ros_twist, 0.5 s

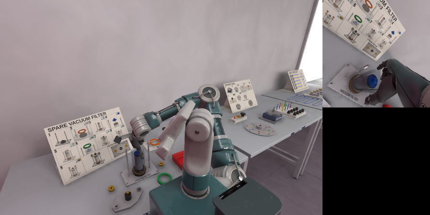R 462 10 143, 0 -17 -99, 100 0 0, 61, tips 15 -5 124, 15 98 125, 6 44 74, -10 40 66, -21 40 59. Base. Camera -204 253 657, 80 -47 -37, -51 -86 -2

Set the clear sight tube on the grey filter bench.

twist: {linear: {x: 0.000, y: 0.000, z: 0.000}, angular: {x: 0.00, y: 0.00, z: 0.00}}
gripper: {position: 0.047}
thumb: {thumb_x: 0.000, thumb_y: 0.019, thumb_z: 0.000}
index: {index_x: 0.000, index_y: -0.023, index_z: 0.000}
middle: {middle_x: 0.000, middle_y: 0.000, middle_z: 0.000}
ring: {ring_x: 0.000, ring_y: 0.000, ring_z: 0.000}
little: {little_x: 0.000, little_y: 0.000, little_z: 0.000}
cmd_vel: {linear: {x: 0.000, y: 0.000}, angular: {z: 0.000}}
